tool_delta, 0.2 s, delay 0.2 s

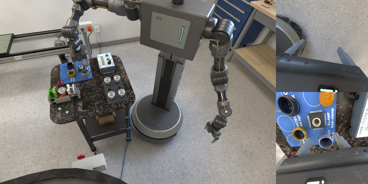R -426 887 1000, 0 100 0, 91 0 41, 78. L 588 1212 579, 0 100 0, 20 0 -98, 110. Base. Camera 1730, 2 77 64, 100 -2 0

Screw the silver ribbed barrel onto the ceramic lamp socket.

R461506503500500489500 L500500500 B500500500
